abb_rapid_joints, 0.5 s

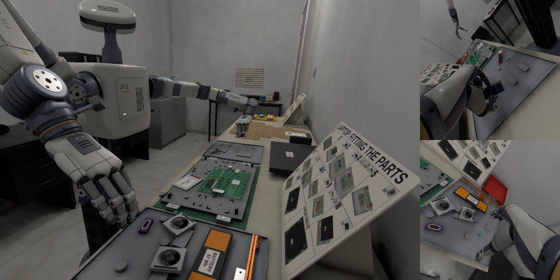R joints -4 145 -33 128 32 0 102, 413 -428 151, 0 0 -100, 100 0 0, 96, tips 15 -12 123, 21 106 124, 4 106 125, -13 107 122, -28 104 102. L joints 78 69 -93 62 140 -92 -120, 482 453 45, 5 -23 -97, 26 94 -21, 14, tips 17 -25 108, 18 -65 108, 6 -45 65, -10 -42 58, -22 -41 53. Torso joints 635. Base. Camera 693 -665 380, -32 90 -30, 94 34 3
T_ROB_R: MoveAbsJ [-4.1,145.0,-33.3,128.3,31.6,-0.1,101.7], vmax, fine, tool0;
T_ROB_R: g_MoveTo 96.0;
T_ROB_R: Set_thumb [14.9,-11.9,123.1];
T_ROB_R: Set_index [21.1,105.6,124.2];
T_ROB_R: Set_middle [3.9,106.2,125.3];
T_ROB_R: Set_ring [-12.6,106.7,121.6];
T_ROB_R: Set_little [-28.1,104.4,102.2];
T_ROB_L: MoveAbsJ [77.9,68.7,-92.7,61.7,140.0,-92.5,-119.7], vmax, fine, tool0;
T_ROB_L: g_MoveTo 14.4;
T_ROB_L: Set_thumb [17.3,-25.3,107.6];
T_ROB_L: Set_index [17.9,-64.7,108.2];
T_ROB_L: Set_middle [6.4,-44.7,65.0];
T_ROB_L: Set_ring [-10.3,-41.9,58.1];
T_ROB_L: Set_little [-21.6,-41.2,52.7];
Set_torso [635.3];
Set_base [0.0,0.0,0.0];

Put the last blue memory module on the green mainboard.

T_ROB_R: MoveAbsJ [-4.2,145.0,-33.2,128.2,31.6,-0.1,101.7], vmax, fine, tool0;
T_ROB_L: MoveAbsJ [76.6,77.3,-91.3,86.1,138.7,-66.9,-93.9], vmax, fine, tool0;
T_ROB_L: g_MoveTo 0.0;
T_ROB_L: Set_thumb [17.2,-27.9,105.9];
T_ROB_L: Set_index [18.4,-59.9,106.4];
T_ROB_L: Set_middle [6.4,-44.9,64.7];
T_ROB_L: Set_ring [-10.6,-41.9,57.7];
T_ROB_L: Set_little [-21.3,-41.3,52.7];
